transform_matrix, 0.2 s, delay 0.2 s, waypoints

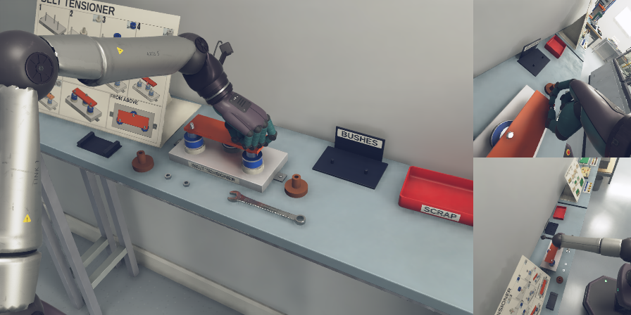R 619 -73 958, 1 1 -100, 12 -99 -1, 2, tips 17 34 106, 24 57 108, 7 45 63, -10 42 56, -22 42 50. Base. Camera -100 -523 1641, 64 43 -64, 52 -85 -6
matrix: 0.993 0.122 0.009 0.619 0.122 -0.993 0.007 -0.073 0.009 -0.006 -1.000 0.958; gripper: 0.002; thumb: 0.017 0.034 0.106; index: 0.024 0.057 0.108; middle: 0.007 0.045 0.063; ring: -0.010 0.042 0.056; little: -0.022 0.042 0.050
base: 0.000 0.000 0.000

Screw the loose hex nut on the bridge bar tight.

matrix: 0.993 -0.122 0.000 0.620 -0.122 -0.993 -0.004 -0.070 0.000 0.004 -1.000 0.958; gripper: 0.000; thumb: 0.018 0.044 0.101; index: 0.021 0.046 0.101; middle: 0.007 0.044 0.062; ring: -0.010 0.041 0.057
